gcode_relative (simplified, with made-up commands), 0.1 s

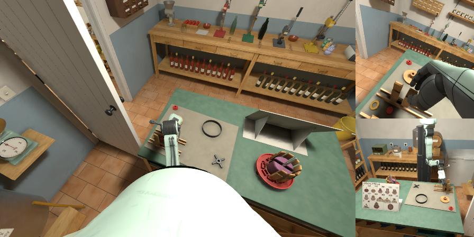R 588 68 145, 10 24 -97, 92 -40 0, 22, tips 19 36 148, 30 77 150, 8 77 150, -13 48 80. Base. Camera 104 2 895, 59 2 -80, 3 -100 0

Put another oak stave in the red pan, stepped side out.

G91 G1 X0.0 Y0.0 Z-0.6
